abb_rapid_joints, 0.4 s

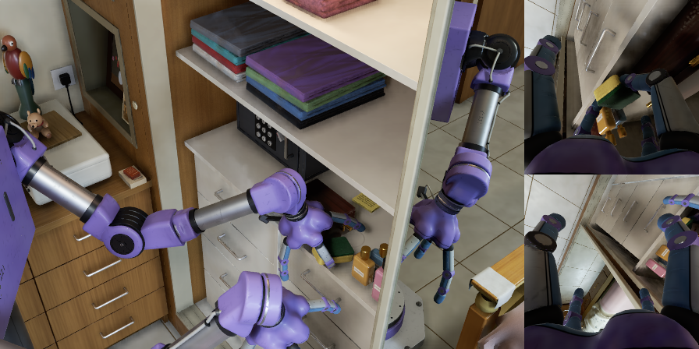R joints 39 -2 96 89 -156 61, 677 -155 116, 28 35 -89, 88 27 38, 195, tips 0 -110 179, 109 0 179, 0 109 179, -109 0 179. L joints 46 -15 69 16 -112 -33, 802 154 39, 41 12 -90, -29 96 0, 46, tips 0 33 178, 116 0 177, 0 -32 177, -116 0 177. Camera 550 -926 1166, 7 78 -62, 100 -9 0
T_ROB_R: MoveAbsJ [38.7,-1.5,96.3,88.8,-156.5,60.6], vmax, fine, tool0;
T_ROB_R: g_MoveTo 195.4;
T_ROB_R: Set_thumb [0.0,-109.6,178.9];
T_ROB_R: Set_index [109.4,-0.1,179.0];
T_ROB_R: Set_middle [0.0,109.4,179.0];
T_ROB_R: Set_ring [-109.4,-0.1,179.0];
T_ROB_L: MoveAbsJ [45.8,-14.6,69.1,15.8,-111.9,-33.5], vmax, fine, tool0;
T_ROB_L: g_MoveTo 45.6;
T_ROB_L: Set_thumb [0.0,33.3,177.8];
T_ROB_L: Set_index [115.8,0.0,176.9];
T_ROB_L: Set_middle [-0.1,-32.0,177.0];
T_ROB_L: Set_ring [-115.5,0.0,177.3];

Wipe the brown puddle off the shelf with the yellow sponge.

T_ROB_R: MoveAbsJ [38.8,-1.5,96.2,88.7,-156.4,60.6], vmax, fine, tool0;
T_ROB_L: MoveAbsJ [42.1,-12.4,72.9,19.2,-109.7,-42.1], vmax, fine, tool0;
T_ROB_L: g_MoveTo 30.3;
T_ROB_L: Set_thumb [0.0,30.1,175.8];
T_ROB_L: Set_index [115.6,0.0,177.0];
T_ROB_L: Set_middle [-0.1,-26.7,175.1];
T_ROB_L: Set_ring [-115.4,0.0,177.4];
